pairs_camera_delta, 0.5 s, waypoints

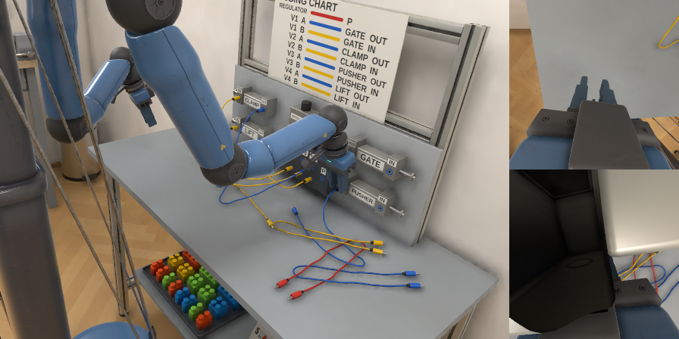R 233 43 1208, 20 74 65, 64 40 -65, 25. L -350 -165 1453, 23 76 60, 48 45 -75, 25. Base. Camera 702, 8 -88 -48

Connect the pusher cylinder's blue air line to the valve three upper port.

R: position x=-41 y=-29 z=-29 rotation rx=+1.8 ry=-18.2 rz=-10.4 grip=+4 | L: position x=+0 y=+0 z=+0 | base forward=+0 left=+0 turn_left=+0.0
